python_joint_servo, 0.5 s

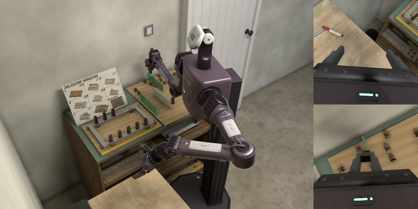R joints 1 16 75 94 11 -81 5, 167 -761 166, 4 -48 -88, -100 1 -5, 23. L joints 117 92 -127 128 -42 -9 90, 474 273 265, 56 -32 -77, -50 -87 0, 110. Torso joints 890. Base. Camera 599 1207 1425, -18 -76 -63, -97 25 -2
right.servo_j([0.020, 0.277, 1.314, 1.642, 0.197, -1.418, 0.080])
right.gripper.move(0.023)
left.servo_j([2.047, 1.606, -2.223, 2.227, -0.735, -0.152, 1.566])
left.gripper.move(0.110)
torso.move(0.890)
base.move(0.000, 0.000, 0.000)

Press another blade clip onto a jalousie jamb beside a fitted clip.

right.servo_j([-0.112, 0.446, 0.784, 1.735, 0.636, -1.640, 0.664])
right.gripper.move(0.000)
